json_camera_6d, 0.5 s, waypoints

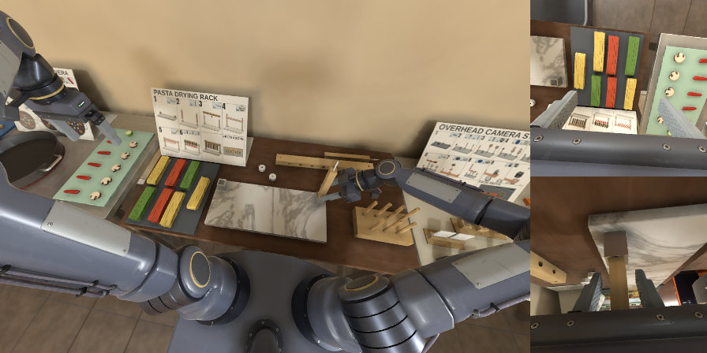R 223 58 729, -70 31 65, -15 82 -55, 44. L -438 -99 497, 0 56 83, -99 -13 9, 110. Base. Camera 731, 0 -56 -83
{"right": {"position": [0.223, 0.058, 0.729], "rotation": [0.698, 0.487, 0.525, -0.154, 0.818, -0.554], "gripper": 0.044}, "left": {"position": [-0.438, -0.099, 0.497], "rotation": [-0.156, 0.819, -0.552, -0.988, -0.129, 0.087], "gripper": 0.110}, "base": [0.000, 0.000, 0.000]}

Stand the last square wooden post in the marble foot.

{"right": {"position": [0.258, 0.045, 0.691], "rotation": [0.697, 0.487, 0.526, -0.154, 0.818, -0.554], "gripper": 0.044}, "left": {"position": [-0.438, -0.099, 0.497], "rotation": [-0.156, 0.821, -0.549, -0.988, -0.129, 0.089], "gripper": 0.110}, "base": [0.000, 0.000, 0.001]}
